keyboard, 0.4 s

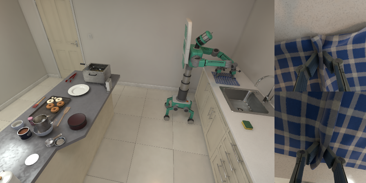R 1266 1093 1962, 1 100 0, -21 0 -98, 7. L 1496 1091 1912, 27 96 -6, -21 0 -98, 4. Base. Camera 1107, 1 58 81, 100 -1 0

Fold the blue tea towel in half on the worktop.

R> d1 r54 j1 x5 L> d2 r53 w1 j2 x1
